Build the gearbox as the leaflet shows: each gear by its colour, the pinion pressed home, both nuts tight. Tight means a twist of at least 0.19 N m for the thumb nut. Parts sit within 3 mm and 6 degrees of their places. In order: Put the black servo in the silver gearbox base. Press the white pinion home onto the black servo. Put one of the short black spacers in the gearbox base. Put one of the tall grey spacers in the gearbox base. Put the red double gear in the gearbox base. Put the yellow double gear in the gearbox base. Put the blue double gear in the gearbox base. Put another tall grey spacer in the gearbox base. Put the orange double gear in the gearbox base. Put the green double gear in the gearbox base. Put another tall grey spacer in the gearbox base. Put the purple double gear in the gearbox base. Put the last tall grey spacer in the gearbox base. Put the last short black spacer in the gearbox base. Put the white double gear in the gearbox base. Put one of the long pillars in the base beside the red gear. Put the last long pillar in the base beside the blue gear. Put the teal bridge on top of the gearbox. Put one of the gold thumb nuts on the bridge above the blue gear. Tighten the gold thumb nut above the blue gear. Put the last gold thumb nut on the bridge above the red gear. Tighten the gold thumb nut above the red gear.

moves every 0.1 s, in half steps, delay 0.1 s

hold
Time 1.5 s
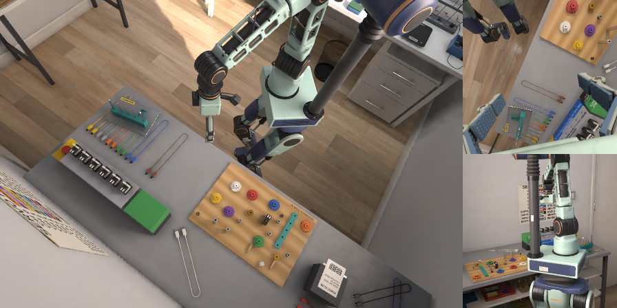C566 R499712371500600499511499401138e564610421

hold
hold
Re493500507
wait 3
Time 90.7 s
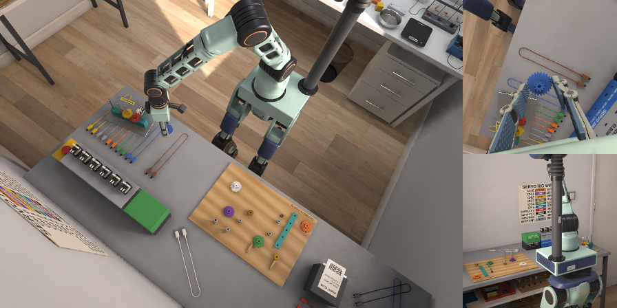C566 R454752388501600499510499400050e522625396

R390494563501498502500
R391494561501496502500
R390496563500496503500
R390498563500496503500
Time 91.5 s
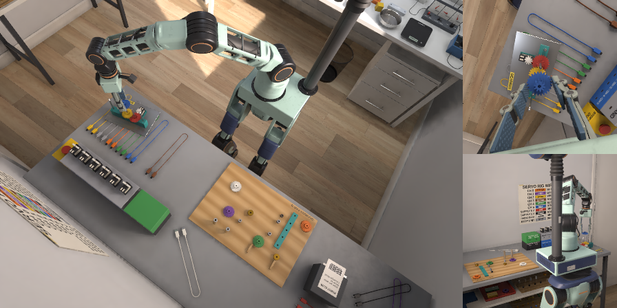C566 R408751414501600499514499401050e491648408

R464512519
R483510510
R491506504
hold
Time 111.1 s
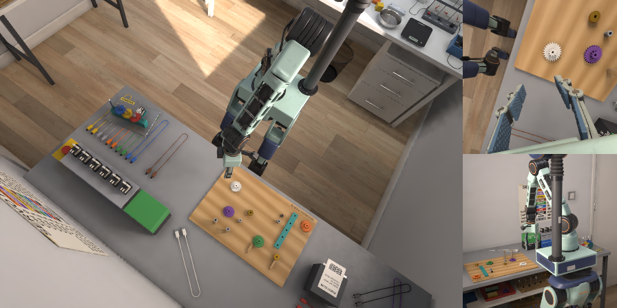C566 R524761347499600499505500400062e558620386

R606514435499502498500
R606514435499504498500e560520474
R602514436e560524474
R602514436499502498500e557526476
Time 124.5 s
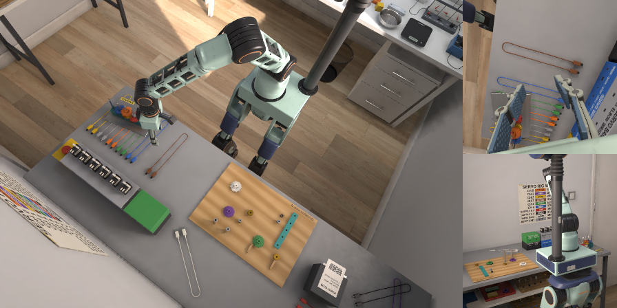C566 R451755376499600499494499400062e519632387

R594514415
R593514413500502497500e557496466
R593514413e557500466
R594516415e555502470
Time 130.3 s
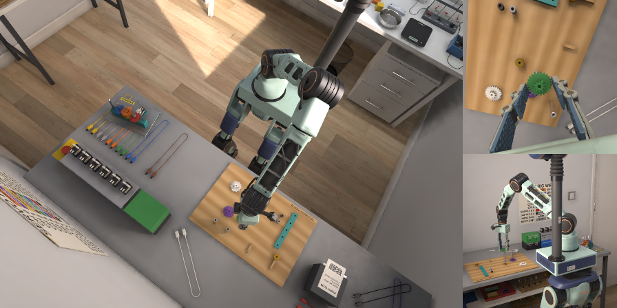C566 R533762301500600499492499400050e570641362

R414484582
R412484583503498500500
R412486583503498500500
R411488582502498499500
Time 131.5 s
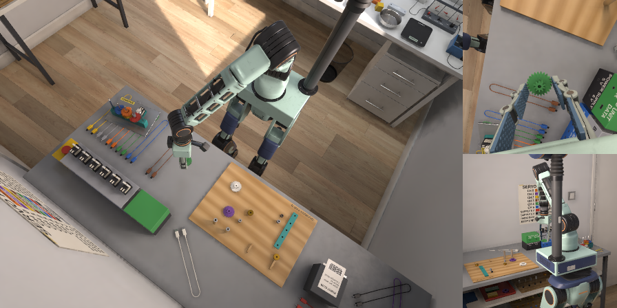C566 R475754356500600499499499400050e537627381

R412490583501498502500
R411490585501496502500
R411492585
R411494585501498502500
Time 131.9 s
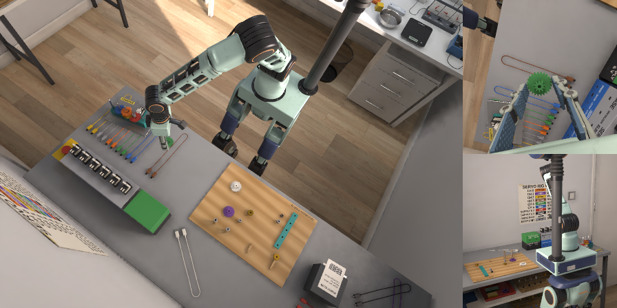C566 R456752374500600499502499400050e525629386

R412496586501498502500
R413498585500498500500
R415498584500498500500
R422502576501496502500
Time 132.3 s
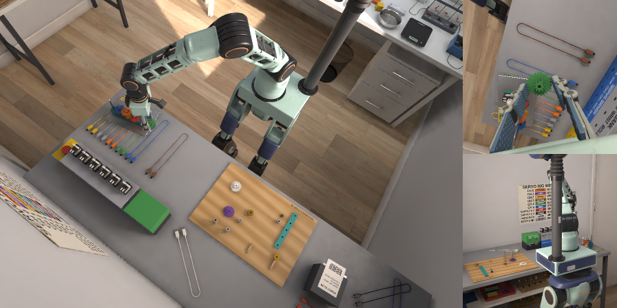C566 R436751393501600499503499400050e510635393

R430504568
R441506555500498503500
R456508542
R473510524
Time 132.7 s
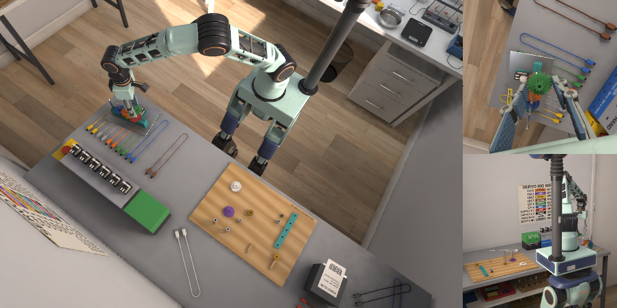C566 R421752408501600499505499400050e498642400

R487510512
R495506504
hold
hold
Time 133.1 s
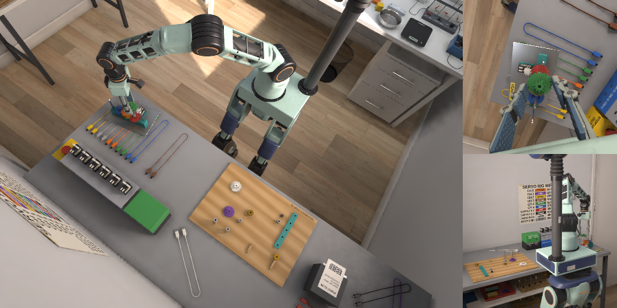C566 R417754412500600499506499400050e495645402

R500500500
hold
R498506501
R498512501
R500512500e496510491
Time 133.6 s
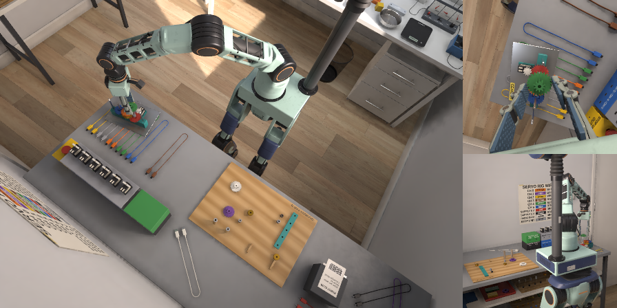C566 R417754412500600499506499400050e495646402

R500510500e499508491
R500508497
R498508501
hold
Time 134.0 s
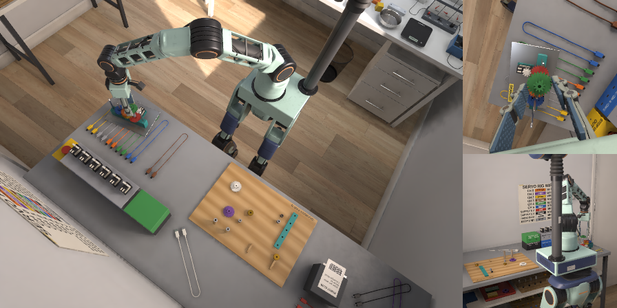C566 R417757412500600499506499400050e494647401

hold
R500500500
hold
R500502500
R500514500
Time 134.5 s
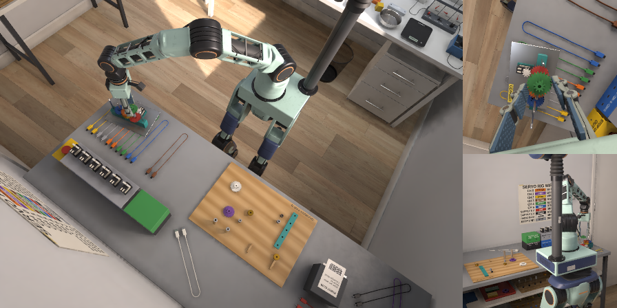C566 R417758412500600499506499400050e494647401

R501526502
R501534502
R500534500500498500500
R500526500
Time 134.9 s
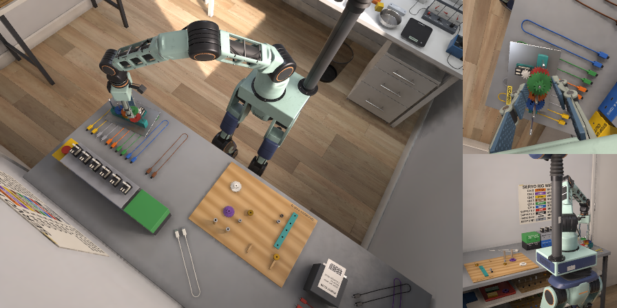C566 R417762412500600499506499400050e493649401

R500520500
hold
R500502500
R500500500
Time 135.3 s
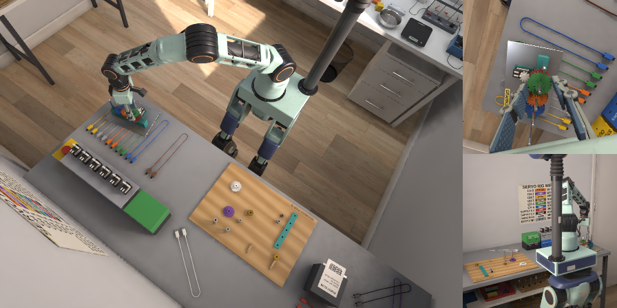C566 R417767412500600499506499400050e491652401

hold
R500500500500500500515
R500500500500500500506
hold
R500500500
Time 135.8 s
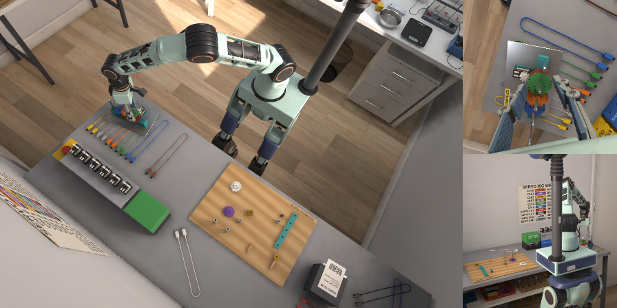C566 R417767412500600499506499400056e491652401

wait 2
R500484500
R500466500
R500436500
R506416495
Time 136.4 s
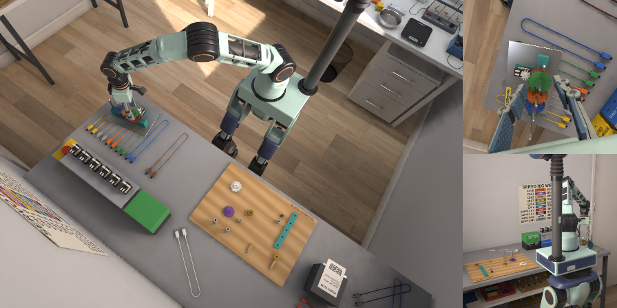C566 R417763412500600499506499400056e493650401

R535432467
R567466436
R586492421502502499500
R593506418502502499467
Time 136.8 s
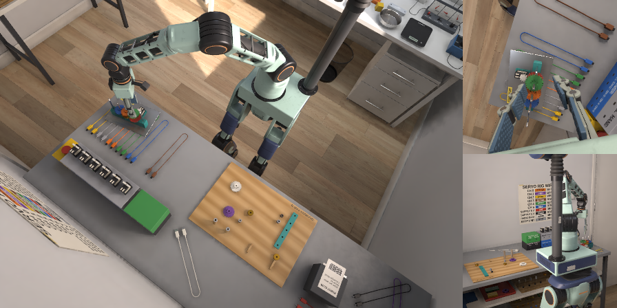C566 R424750405499600499506499400056e502639399

R592514416e563470461
R591514414499500498500e562476463
R589514415
R588516417
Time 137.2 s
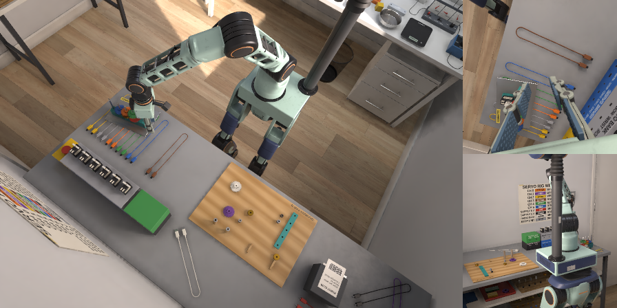C566 R445752386499600499505499400035e517632390

R588516417500502497500
R589518418
R587518419
R587520419
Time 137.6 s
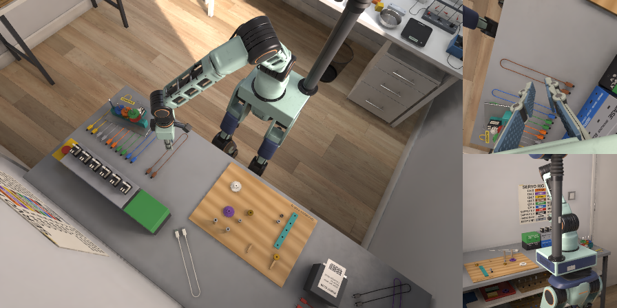C566 R464756368499600500504500400023e529629384

R586520418
R589520418500502500500
R588520417
R587520419e551514465
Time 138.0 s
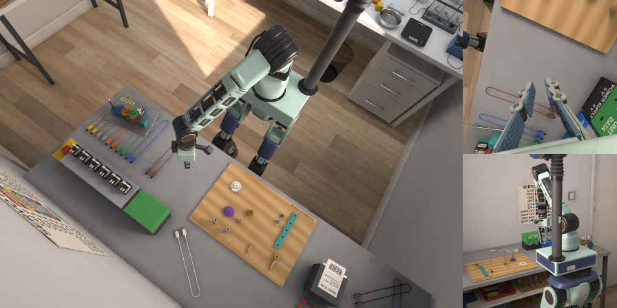C566 R484760349499600500504500400023e540629378

R588522417e551516465
R591522417e548518468
R589522418e549522469
R587524419497502500500e548526468
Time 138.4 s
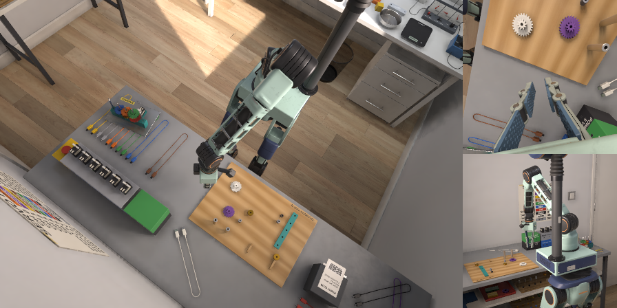C566 R503765331499600500504500400023e552633370

R588526417e548532468
R586526418
R579526425
R571528434
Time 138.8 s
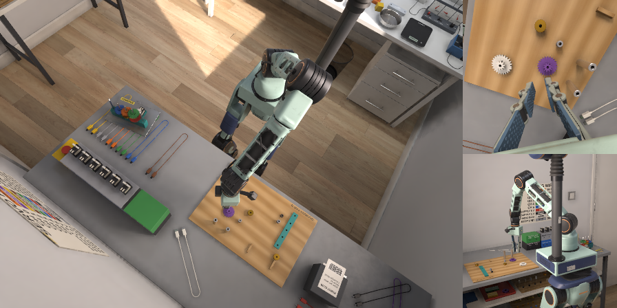C566 R523770313499600500502500400023e563640363

R556526447
R541524461
R525520477
R513516488
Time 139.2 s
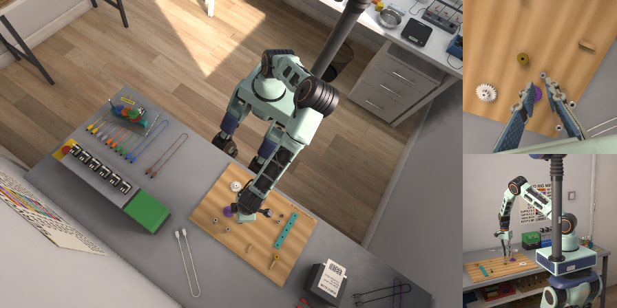C566 R535776301499600500503500400023e570647357

R506508495
hold
hold
hold
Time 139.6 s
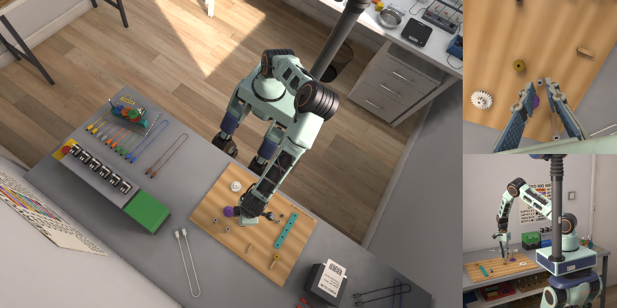C566 R537778300499600499503499400023e570649356

R498510501
R498520501
R499522498
R499516498
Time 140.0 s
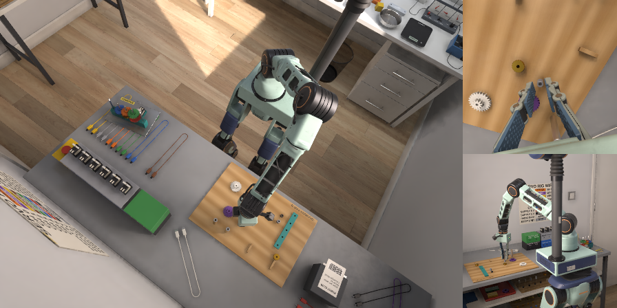C566 R537781300500600499503499400023e570650355

R498512501
R500508500
hold
R500500500
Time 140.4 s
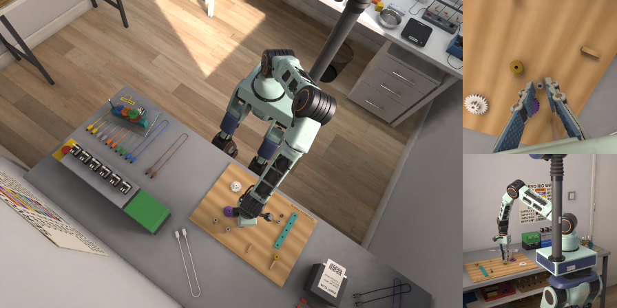C566 R537783300500600499503499400023e569652354

R500500500500502500485
hold
R500500500
hold
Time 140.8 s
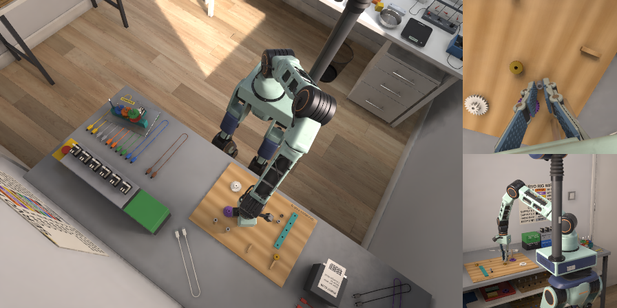C566 R537783300500600499502499400013e569652354

hold
hold
R500452500
R500412500500500500504
R500432500
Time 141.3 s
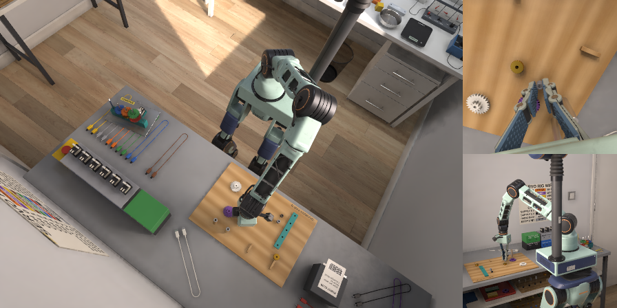C566 R537780299500600499502499400013e570649356

hold
R499502498
hold
hold
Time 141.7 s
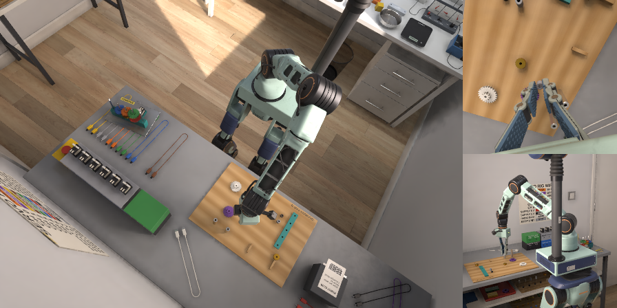C566 R537771299500600499502499400013e571645359

R500500500
hold
hold
R495488506
R483476515
